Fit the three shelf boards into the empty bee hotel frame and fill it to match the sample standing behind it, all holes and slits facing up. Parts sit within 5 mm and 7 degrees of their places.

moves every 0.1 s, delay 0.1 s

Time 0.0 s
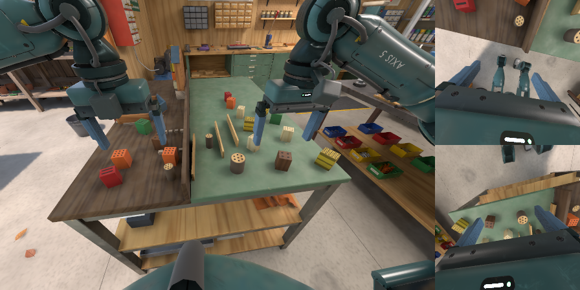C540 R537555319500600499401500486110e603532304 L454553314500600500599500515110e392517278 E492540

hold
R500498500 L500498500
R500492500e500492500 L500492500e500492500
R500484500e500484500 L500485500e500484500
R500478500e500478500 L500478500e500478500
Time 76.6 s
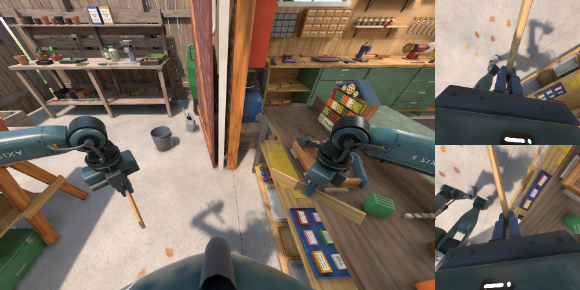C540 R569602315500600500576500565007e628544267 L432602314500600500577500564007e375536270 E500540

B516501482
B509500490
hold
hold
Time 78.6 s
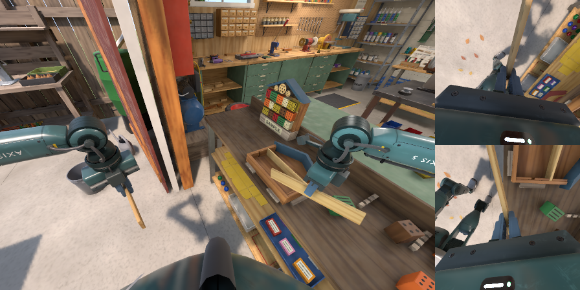C540 R570602315500600500576500565007e629544268 L432602314500600500577500564007e376536275 E500540

B564503433
B560503438
B552504446
B544504454
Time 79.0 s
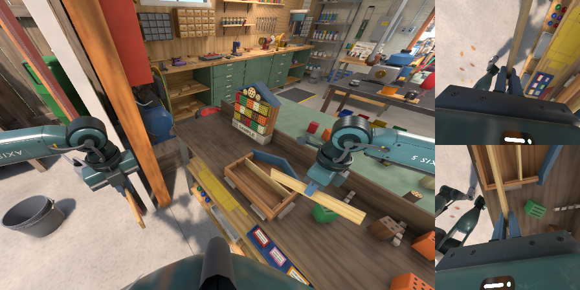C540 R569602315500600500576500565007e628544267 L432602314500600500577500564007e375536272 E500540

B535503463
B525502473
B514501485
hold
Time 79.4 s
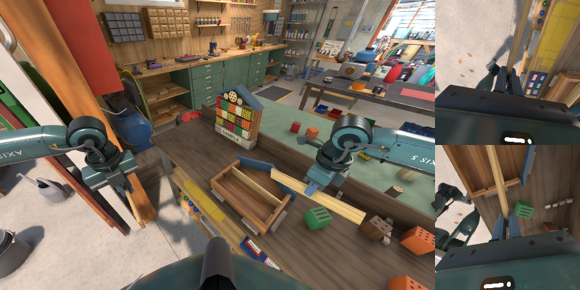C540 R569602315500600500576500565007e628544267 L432602314500600500577500564007e375536268 E500540

hold
hold
hold
hold
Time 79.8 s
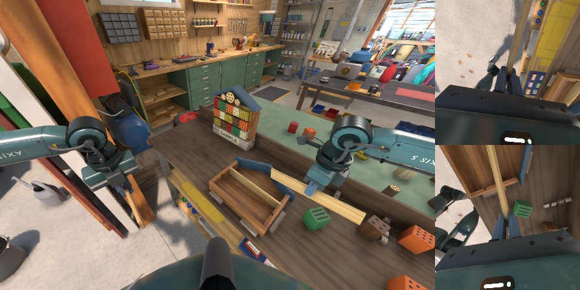C540 R569602315500600500576500565007e628544268 L432602314500600501577500564007e374536268 E500540

R492504513501499501500
R484508527503498503500
R478511538504498504500
R475512544505498504500
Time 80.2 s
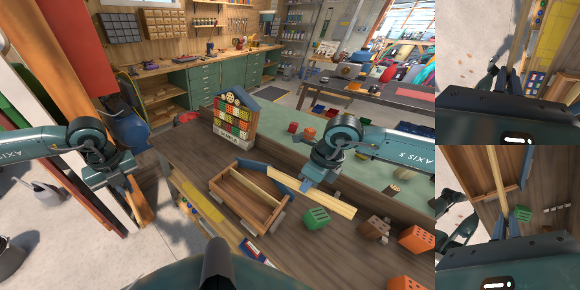C540 R565604322497600503575500566007e624546275 L432602314500600500577500564007e374536268 E500540

R473513546505497505500
R472514547506497505500
R473514547506497505500
R475514543506497505500
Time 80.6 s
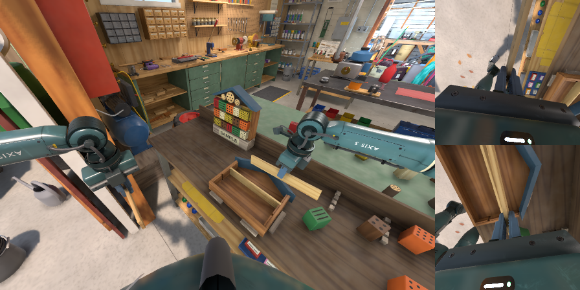C540 R554610341491599509573501569007e613550287 L432602314500600500577500564007e374536268 E500540

R481517533
R487521522503499502500e484509512
R493525512e490507507
R498525505e495508502
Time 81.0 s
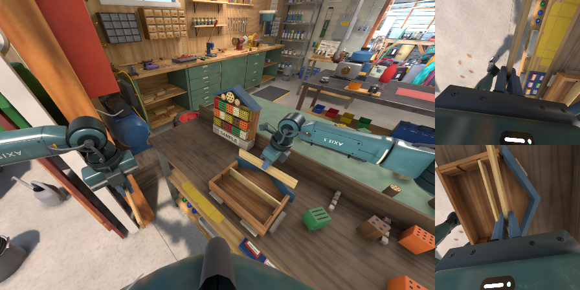C540 R546618353486598513571501571007e606554293 L432602314500600500577500564007e374536268 E500540

R500515501
hold
R500500500
hold
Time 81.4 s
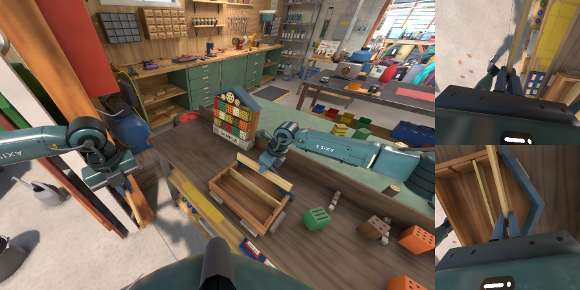C540 R546624354486598514571500571007e605556293 L432602314500600500577500564007e374536268 E500540

hold
R502503500
R503506501
R504507501499501501500
R503507501
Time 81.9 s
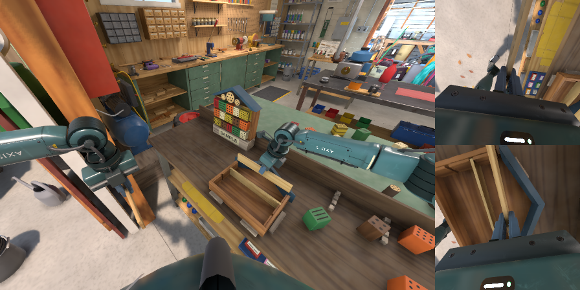C540 R547626354485598513571501570007e605557293 L432602314500600500577500564007e374536268 E500540

R502506501499500500500
R501506500
R501504501
R502503502
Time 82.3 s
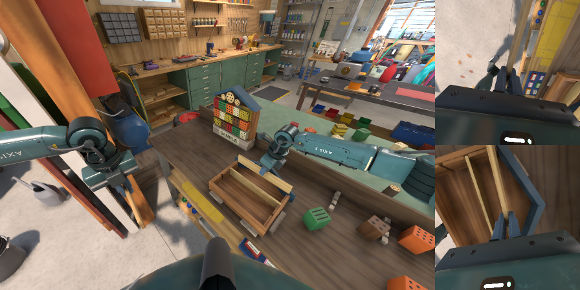C540 R548628355485598512571502570007e605558293 L432602314500600500577500564007e374536268 E500540

R502503502
R501503501
R500503502
R499502502
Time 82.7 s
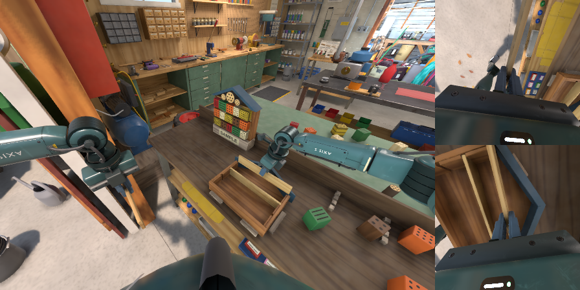C540 R548629355485598512571502570007e604558293 L432602314500600500577500564007e374536268 E500540

R499501502
R499501502
R499502502
R499503501
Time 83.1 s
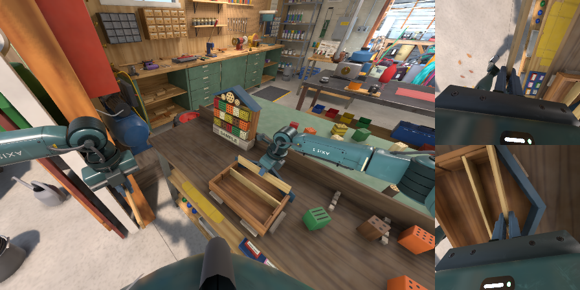C540 R548630356485598512571502570007e604559294 L432602314500600500577500564007e374536268 E500540

R500504500501500501500
R500505500
R500505499501500501500
R500504499
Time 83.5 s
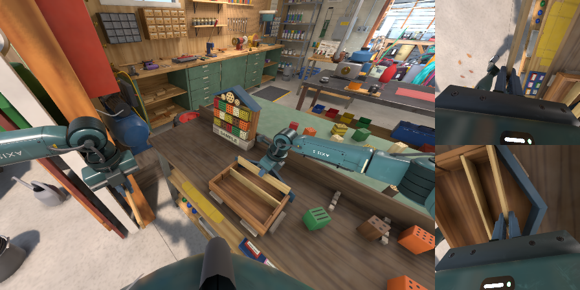C540 R548631356484598513571502570007e604560293 L432602314500600500577500564007e374536268 E500540

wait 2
R500500500
hold
R500501500
R500507499
R500513499
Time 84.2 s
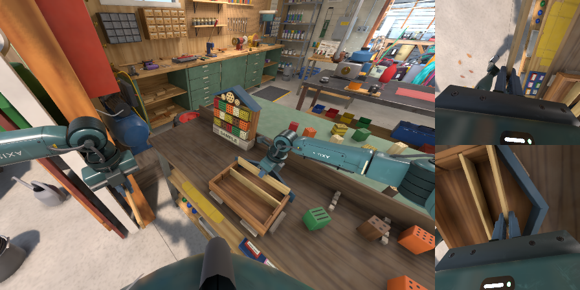C540 R548632355484598514571502570007e604560293 L432602314500600500577500564007e374536268 E500540

R500515499
R500514500 L502500500
R500511500 L514501503501500500500
R500508500 L528503506502499501500
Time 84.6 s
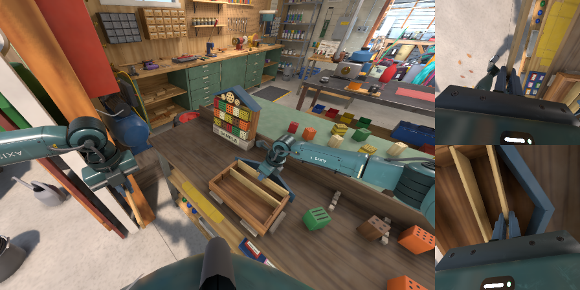C540 R548638355484598514571502570007e603563293 L433602314500600501576500564007e375536270 E500540

L541504508502499501500
R500502500500501500514 L548504509502499501500
R500500500500501500510 L551505510503499501500
L552505510503498501500e541498541
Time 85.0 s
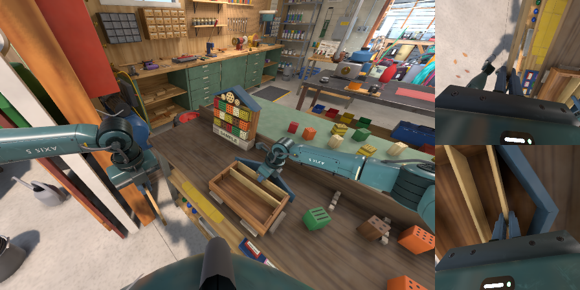C540 R548640355484598514572501570007e603563293 L450604318498600503576499565007e387536286 E500540

L551505510503498501500e543497537
R500499500 L551504510503499501500
R500493500 L551504510503499501500
R500484500 L551504510503499501500
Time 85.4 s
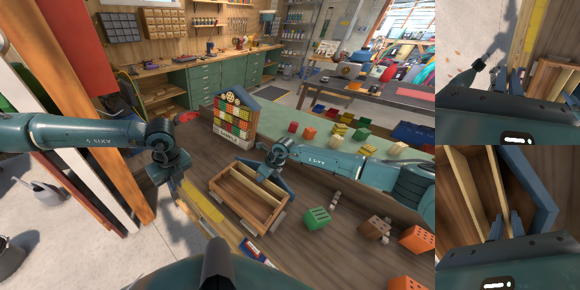C540 R548639355484598514572502570017e603563293 L471605323496600507574498567007e406535301 E500540

R500475500 L551505510503499501500
R500468500 L551504510503499501500
R503463498 L551504509503499501500
R508461496500500500540 L550504509503499501500
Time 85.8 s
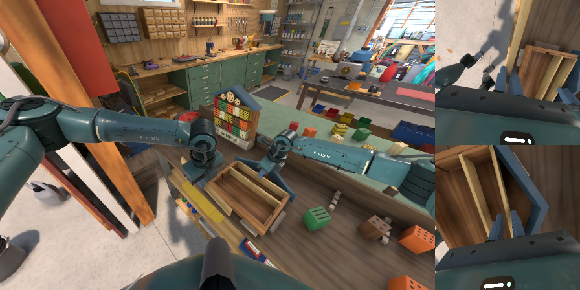C540 R548628355484598514572502570017e606557292 L493607327493599511573497568007e428537309 E500540

R520469489500500500540 L551505510503499501500
R534481481499501500540e527486477 L550505510503498501500
R544492476499502500534e532488468 L549505510504498501500
R546498474500502500500 L544507509504499501500
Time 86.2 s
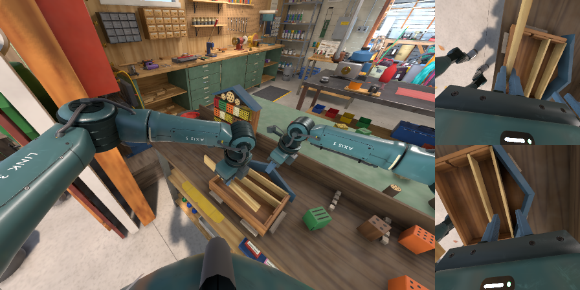C540 R558617350484598514572502569044e617552283 L514610331490598515571497570007e450540310 E500540

R547501473 L533513507
R547500474500501500500 L521519505501500500500
R548500474500502499500 L510524503
R548500474 L504524501
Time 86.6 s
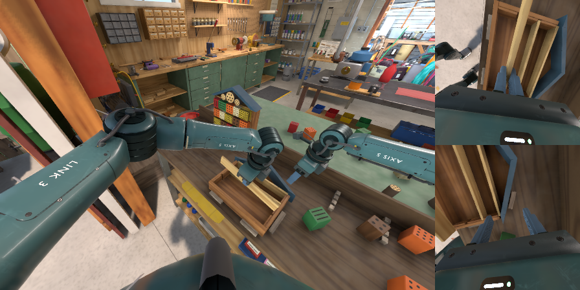C540 R578617339485598515574501567064e628549266 L527616334489598517571495571007e462545308 E500540

R548500474499502500500 L500515501
R548500474
R547501474500502500500
R547501474
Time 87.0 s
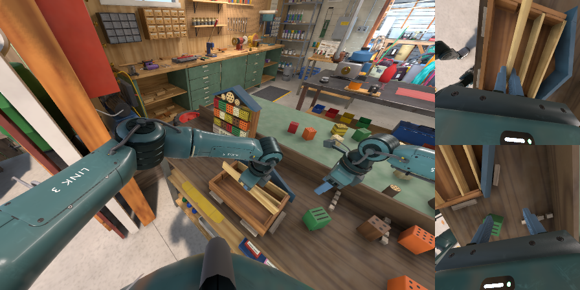C540 R598617328485598515576501565064e634545250 L527621335490598518571495570007e463547308 E500540

R548500474500502500500 L500500500
R548500474
R548500474500502500500
R547500474500502499500
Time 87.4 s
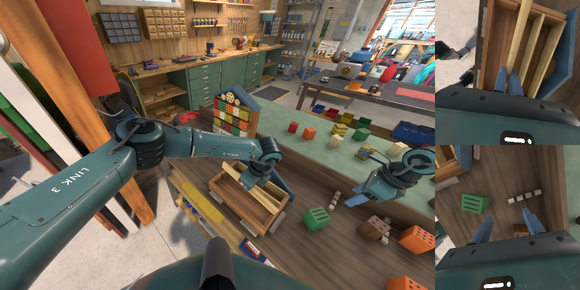C540 R619617317486598516577501563064e636540236 L527621335490598517571495570007e463547308 E500540

R547500474500502499500
R548500474
R547500474500502500500e499496481
R547500474e499500484
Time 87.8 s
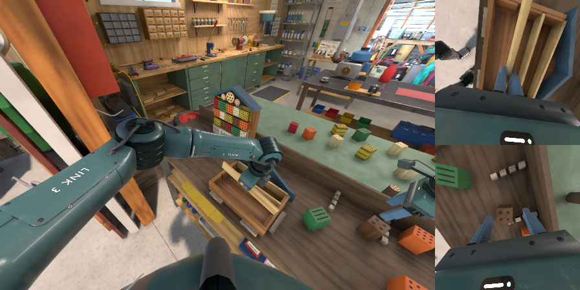C540 R639617306487598516579500562064e636537227 L527621335490598517571495570007e463548308 E500540

R546500475500502500500e499500489
R542502477500502500500
R530511483
R517518490
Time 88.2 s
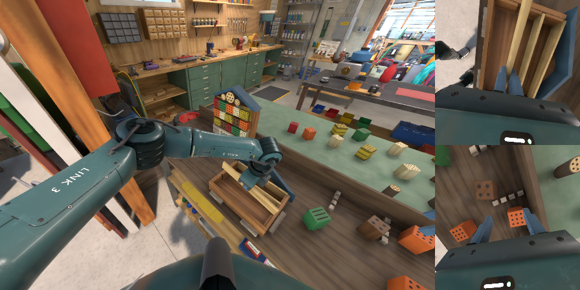C540 R657617296487598517581500559064e635537223 L527621335490598517571495570007e463547308 E500540

R507514497
hold
hold
R499500500
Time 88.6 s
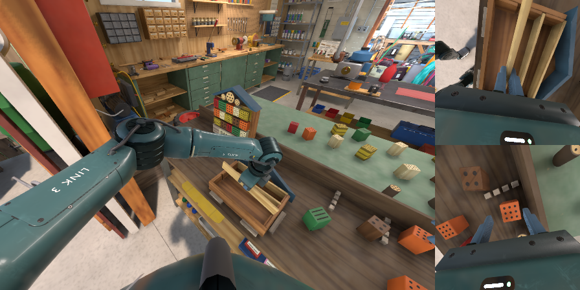C540 R660622295487598517581500559064e635537225 L527622335490598517571495570007e463547308 E500540

hold
hold
L499503502500500499500
L499506505501500498500
L498507506501500498500
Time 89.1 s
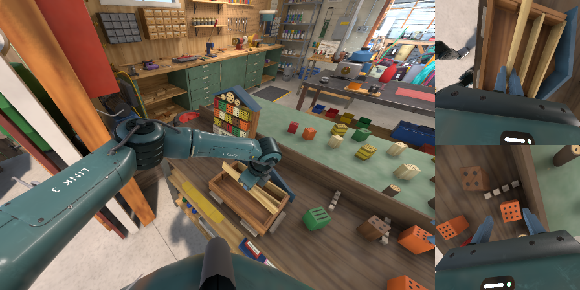C540 R660622295487598517581500559064e635537225 L527623335491598518571494570007e462548308 E500540

L499507505501500498500
L498505503504500495500
L498504501507500491500
L497504500506500493500
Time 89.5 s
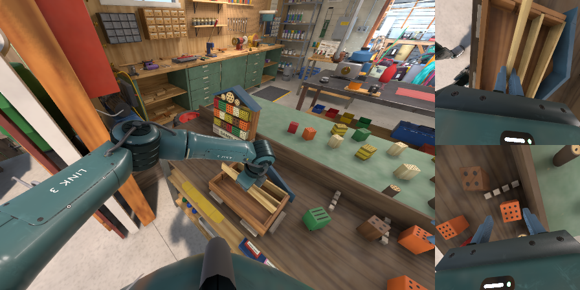C540 R660622295487598517581500559064e635537225 L526625337499597523570485570007e457549309 E500540

L498504500
L499503499500499501500
hold
L499501499500499501500
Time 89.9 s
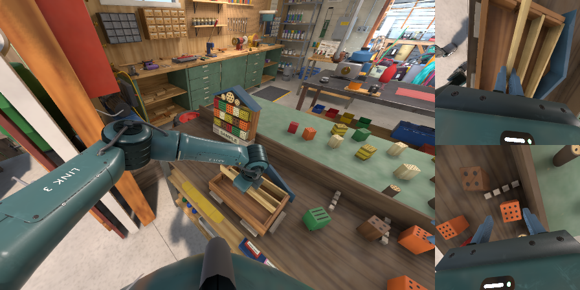C540 R660622295487598517581500559064e635537225 L525626336501597524569482570007e455549309 E500540

L499501499501499500500
L499502499501498500500
hold
L499502501499500502500
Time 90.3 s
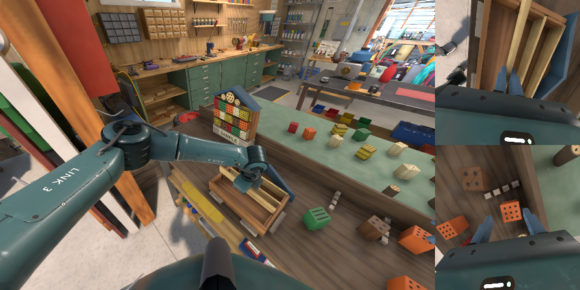C540 R660622295487598517581500559064e635537225 L525626336501597524567481572007e455550309 E500540

L499502502499501503500
L499502503500501503500
L499502503501500503500
L499502502501501503500
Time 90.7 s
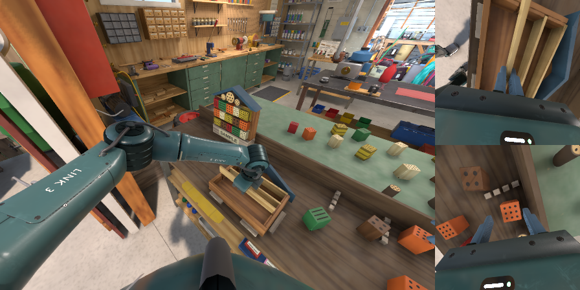C540 R660622295487598517581500559064e635537225 L525627337498597523569484571007e457550309 E500540

L498501500
L498501499501501502500
L498501499501501501500
L499501499501502501500
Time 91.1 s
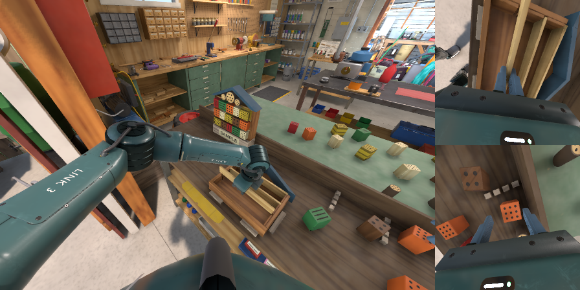C540 R660622295487598517581500559064e635537225 L524627336497597524570485570007e457550309 E500540

L499501499
L499501499500502502500
L499501499498502503500
L501502500496501505500
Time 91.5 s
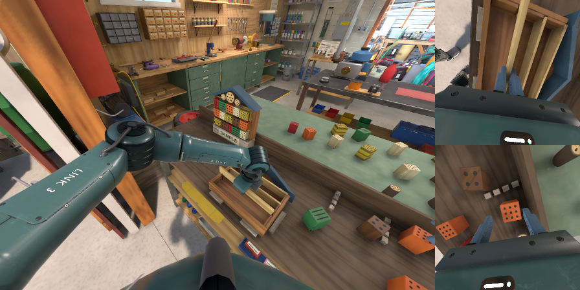C540 R660622295487598517581500559064e635537225 L524627336496597523571486569007e457550309 E500540

L503503501494500508500
L504504501493500509500
L504504501493500507500
L502502501496500504500
